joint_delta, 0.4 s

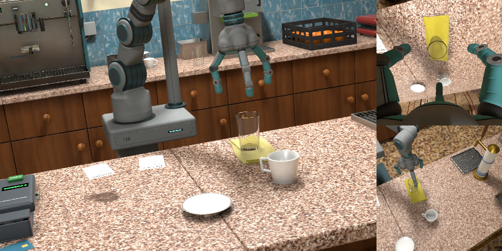R joints -29 25 3 68 2 79 -20, 614 261 203, 7 7 -100, 66 75 9, 149, tips 0 -84 179, 73 42 179, -73 42 179. Camera 2133 -263 561, -94 21 -28, 25 96 -10

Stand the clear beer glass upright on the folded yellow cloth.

done
